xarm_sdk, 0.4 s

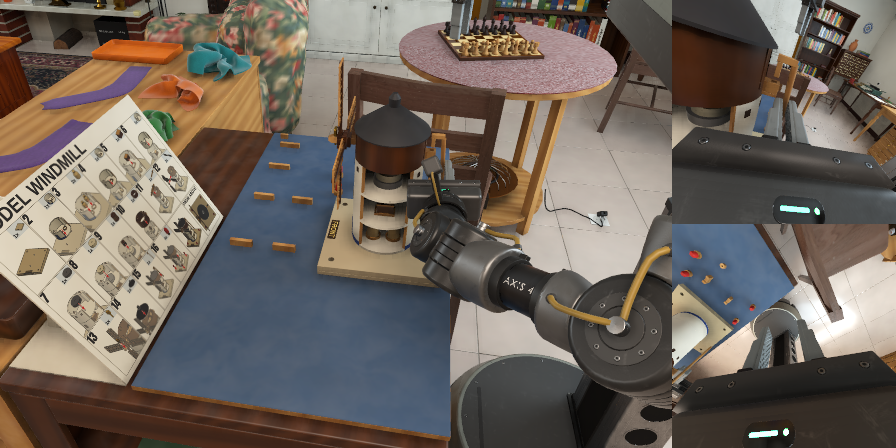R 361 -357 315, -1 1 -100, -39 -92 0, 37. L 376 28 197, 2 -100 0, -100 -2 9, 7. Base. Camera 426 811 661, 13 -78 -61, -98 -18 1
right.set_servo_cartesian([360.8, -357.4, 314.5, -179.8, 0.6, -22.9])
right.set_gripper_position(283)
left.set_servo_cartesian([375.6, 27.6, 197.5, 92.9, -84.7, -1.5])
left.set_gripper_position(51)
base.move(0.0, 0.0, 0.0)

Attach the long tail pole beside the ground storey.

left.set_servo_cartesian([375.4, 27.8, 189.4, 87.6, -84.7, 4.7])
left.set_gripper_position(0)
